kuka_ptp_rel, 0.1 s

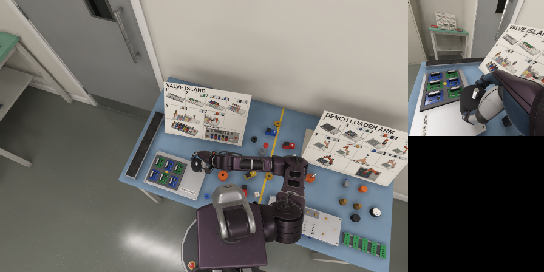R joints 46 29 -87 113 24 -47 78, 373 98 941, -22 45 -86, 90 43 0, 49, tips 12 8 104, 20 69 105, 5 69 105, -9 36 47, -18 35 42. Torso joints 801. Base. Camera 7 44 2076, 41 1 -91, -5 -100 -3

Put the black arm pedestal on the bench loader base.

PTP_REL {A1 -1.05, A2 -0.56, A3 -0.48, A4 -2.36, A5 -1.12, A6 1.93, A7 -0.12}
GRIP(33.8)
